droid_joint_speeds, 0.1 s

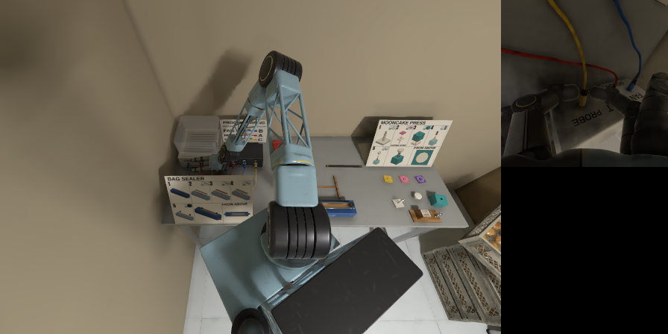R joints 33 75 27 112 -8 -19 -83, 689 24 39, 42 32 -85, 34 81 48, 16, tips 0 -21 158, 30 118 162, 0 18 160, -30 125 157. Torso joints 804. Base. Head -32 57. Camera -1 166 1091, 46 -28 -84, -52 -85 0

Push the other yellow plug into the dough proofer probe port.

[-0.05, -0.02, -0.03, -0.01, -0.02, 0.04, -0.03, 0.90, 0.000, 0.000, 0.000, 0.000, 0.000, 0.000, 0.000, 0.000, 0.000, 0.000, 0.000, 0.000, 0.001, 0.000, 0.000, 0.00, 0.00, 0.00]
